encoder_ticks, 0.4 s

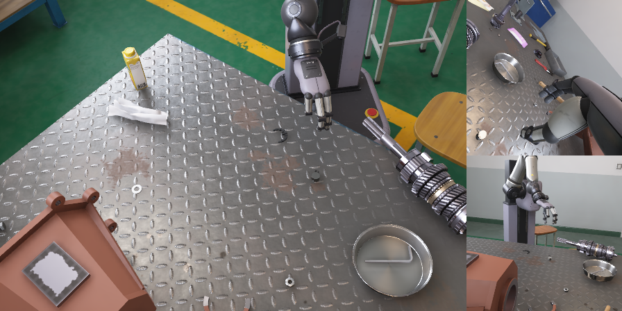R joints 156 -11 -14 117 -60 22 63, 547 -179 202, 24 1 -97, 97 5 24, 53, tips 13 7 105, 20 72 105, 5 72 105, -8 34 56. Torso joints 567. Camera 1156 -351 930, -59 -1 -80, 9 99 -8
3828,1922,1887,3382,1368,2299,2761,53,13,7,105,20,72,105,5,72,105,-8,34,56,567

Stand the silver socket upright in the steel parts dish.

3824,1918,1885,3382,1373,2303,2759,52,13,7,105,20,72,105,5,72,105,-9,34,56,562
